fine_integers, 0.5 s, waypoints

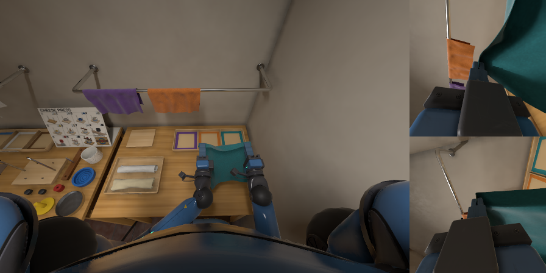R 445 -210 359, 100 1 0, 0 0 -100, 2. L 447 -2 360, 100 -1 0, 0 -1 -100, 2. Base. Camera 103 -2 903, 59 -2 -80, -3 -100 0
44460,-20992,35906,-12215,11998,-11995,178,44652,-202,35965,-12107,12174,-12193,178,0,0,0

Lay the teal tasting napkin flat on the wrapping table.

40965,-18830,29786,-14295,13198,-10350,56,41179,1922,30046,-13817,13892,-10917,0,9,-4,0
